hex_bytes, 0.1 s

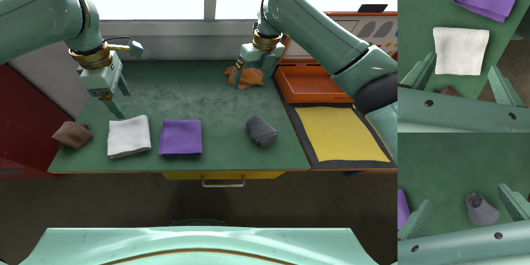R 179 323 414, 0 100 0, 96 0 27, 100. L -214 296 292, 0 100 0, 11 0 -99, 80. Base. Head 0 57. Camera 1280, 0 84 54, 100 0 0

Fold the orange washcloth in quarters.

80080080080080080017D80080080080080080045F83D7F6800800800
